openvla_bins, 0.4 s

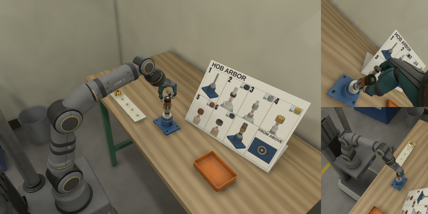R 31 -39 998, -1 77 64, 91 -26 32, 23, tips 13 15 105, 12 63 105, 6 37 62. Base. Camera 781, 1 -76 -65

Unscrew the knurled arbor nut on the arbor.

128 128 128 128 128 128 43 127 134 128 128 124 128 128 128 128 128 128 128
